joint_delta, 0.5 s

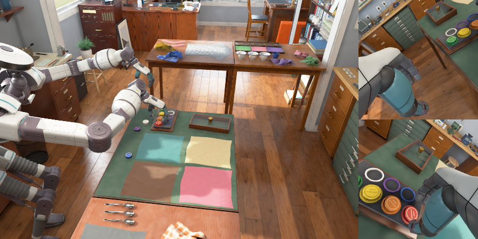R joints 112 15 -77 84 40 -94 81, 874 74 874, 0 0 -100, 95 -32 0, 48, tips 21 24 153, 30 92 154, 6 93 154. L joints 91 63 -41 90 75 -71 -1, 820 470 924, 0 1 -100, -94 33 0, 54, tips 22 -21 154, 30 -95 155, 6 -96 154. Torso joints 325. Base. Camera 741 -1430 1849, 15 82 -55, 98 -18 0

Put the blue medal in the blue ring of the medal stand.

R497568505602512465521501t500499500i500500500m500500500 L500500500500500500500501t500500500i500500500m500500500 B500500500
